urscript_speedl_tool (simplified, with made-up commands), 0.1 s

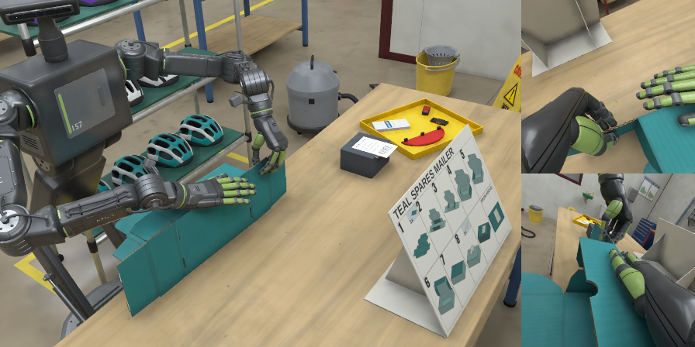R -169 811 1078, 17 91 37, 90 -30 33, 28, tips 53 105 74, 27 143 97, 4 153 102, -18 147 95, -40 123 85. L -51 764 1174, -37 92 -11, -78 -24 58, 7, tips 15 -32 125, 21 -53 125, 4 -55 125, -13 -54 122, -27 -52 109. Base. Camera 1768, -4 55 83, 100 7 0

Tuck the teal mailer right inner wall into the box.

right: speedl(in_tool([0.000, 0.000, 0.000, 0.00, 0.00, 0.00]), a=5)
right: rq_move(179)
right: set_thumb([0.000, 0.000, 0.000])
right: set_index([-0.001, -0.009, 0.013])
right: set_middle([0.000, 0.000, 0.000])
right: set_ring([0.000, 0.000, 0.000])
right: set_little([0.000, 0.000, 0.000])
left: speedl(in_tool([0.016, 0.012, -0.120, 0.04, 0.09, 0.04]), a=5)
left: rq_move(126)
left: set_thumb([0.000, 0.085, 0.004])
left: set_index([0.000, -0.088, 0.005])
left: set_middle([0.000, -0.083, 0.004])
left: set_ring([0.000, -0.087, -0.001])
left: set_little([-0.001, -0.098, 0.005])
set_base([0.000, 0.000, 0.00])
